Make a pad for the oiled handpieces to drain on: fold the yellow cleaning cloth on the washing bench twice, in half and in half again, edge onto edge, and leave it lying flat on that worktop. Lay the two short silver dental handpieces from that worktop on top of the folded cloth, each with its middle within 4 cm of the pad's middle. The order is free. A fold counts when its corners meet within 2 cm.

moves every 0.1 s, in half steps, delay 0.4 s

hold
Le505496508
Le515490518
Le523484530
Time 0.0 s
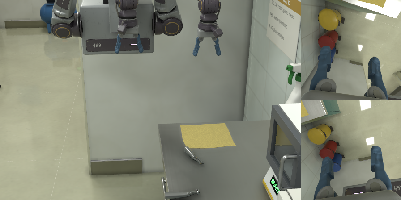C524 R477631650500600500400500494072e425566681 L549637657500600500400500494072e505561696

Le524486528
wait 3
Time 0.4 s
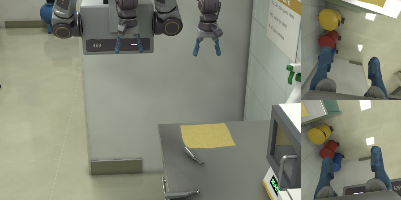C524 R477631650500600500400500494072e425566681 L549637657500600500400500494072e506560697

hold
B500499501
B502497505
B504493512
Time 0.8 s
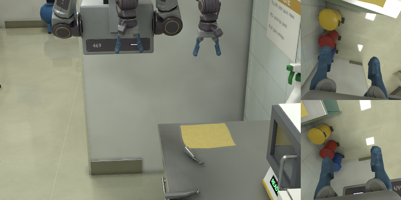C524 R477631650500600500400500494072e425566681 L549637657500600500400500494072e509559700

B506488519
B508483526
B511479533
B513476539
B515472545
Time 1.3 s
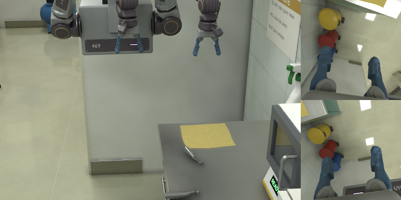C524 R477631649500600500400500492072e424566680 L549637658500600500400500492072e508559700

B517468551
B520465557
B522462562
B523459567
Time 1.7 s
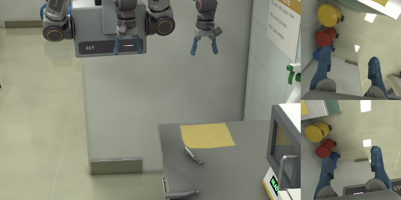C524 R476631645500600500402500482072e421566672 L547637661500600500402500482072e502559700

B524456572
B526454576
B528452579
B529451582
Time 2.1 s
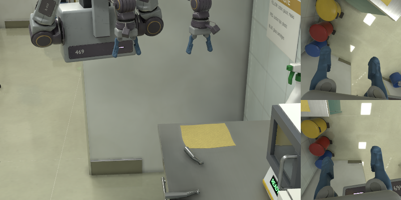C524 R476631639500600500406500466072e417566657 L543637667500600500406500466072e493559697

B530449584
B531448587
B532446588
B532446589
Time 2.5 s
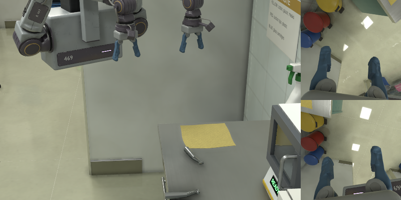C524 R476631632500600500416500446072e415566637 L535637673500600500416500446072e480559692

B532446589
B532446589
B532447589
B531448587
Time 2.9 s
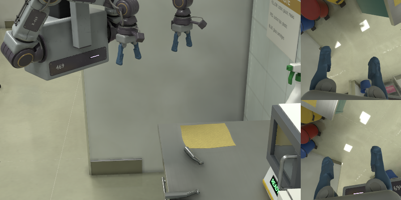C524 R479631623500600500432500427072e418566613 L526637678500600500432500427072e468559683

B530449585
B529450583
B528451580
B527453577
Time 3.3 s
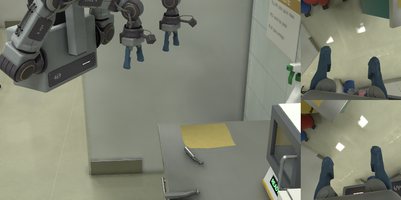C524 R484631615500600500453500412072e428566590 L515637680500600500453500412072e458559670

B525455573
B524458569
B522461564
B520464558
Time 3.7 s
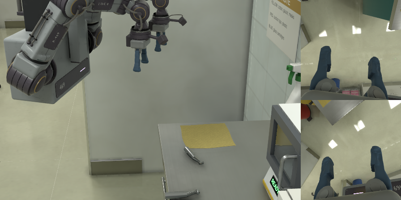C524 R490631610500600500475500403072e442566571 L506637680500600500475500403072e452559657

B518468553
B516471547
B514475541
B511478535
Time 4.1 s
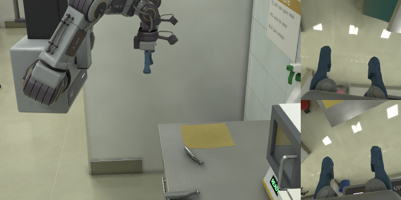C524 R496631606500600500494500400072e456566559 L498637678500600500494500400072e450559645

B509482528
B507486522
B505491515
hold
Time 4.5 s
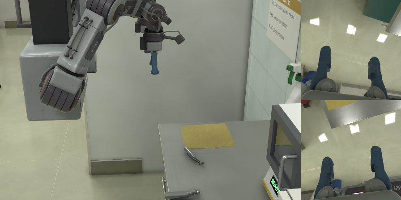C524 R501631604500600500507500400072e468566552 L493637676500600500507500400072e450559636

hold
hold
hold
R503502499500498500500 L503502497500498500500
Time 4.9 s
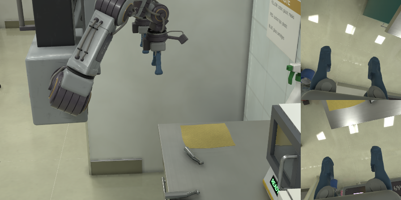C524 R503631604500600500513500401072e474566549 L491637675500600500513500401072e450559632

R515514495501486498500 L516512485499486502500
R529528490503472499496 L535524470497472501496
R542540484503462497500 L548534458497462503500
R547544481503456497494 L554538452497456501494
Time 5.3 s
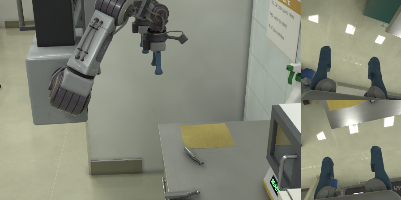C524 R502631604500600500513500401072e474566549 L491637675500600500513500401072e450559632

R547546481503454497500 L555540450497454501500
R547546481503454497500 L555540450496454500500
R547546481503454497500 L557540451495454502500
R549544482503456497496 L557540451495454502496
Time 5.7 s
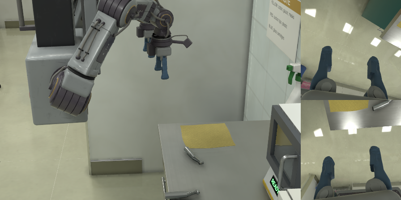C524 R507636602501600501528501404067e476567548 L496641670498600499528499404067e452559633

R549544482506454496500 L558540449496454500500
R549544482506454496500 L557540451496454500497
R547546481506454496500 L558538449496454500500
R547546481503456497496 L557540451496454500500
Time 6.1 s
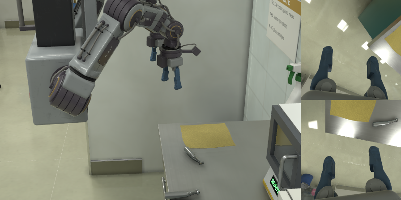C524 R515643599501600503553502415065e480569547 L505648662497600496552498415065e458562635

R547546481503456497500 L557540451497454501500
R547546481503454497497 L557540451497454501496
R549546482504454495500 L558540449496454500500
R547546481504454495500 L559540450496454500500
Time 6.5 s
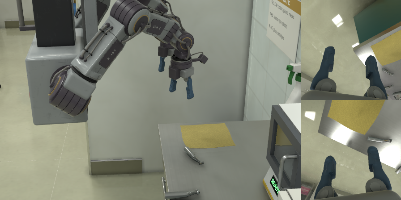C524 R523651596502600507574503432061e485572547 L515654654497600493573498432059e465565638

R547546481504454495500 L558540449496454500500
R547544481504454495496 L557540451495452502496
R549544482503454497500 L557540451495452502500
R549544484503456497500 L559540451496454500497
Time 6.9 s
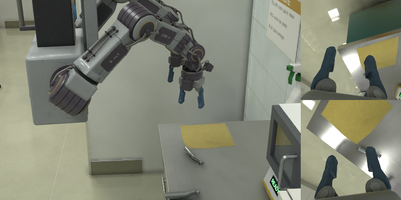C524 R532659593501600509589503454055e489576548 L524661645498600491588498453055e472570640

R547546483503456497500 L559538451497454501500
R545544483504456495497 L556538453497456501500
R540540483503462497500 L548534458497460501500
R533532487503468497500 L540528466498468499500
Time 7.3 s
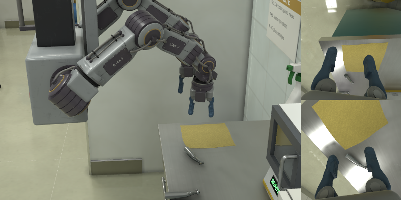C524 R540666590500599511598502479051e494582549 L534668637499599488598499479050e480578641

R520520492 L525518479498480499500
R510510497503490499500
hold
hold
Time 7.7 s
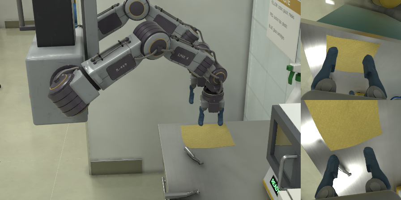C524 R547674587499599513600501504048e498589550 L543674629500599487600500503049e486587641

hold
R497524507 L500524494
R496550516 L499550487
R493570519498502499500 L498572482
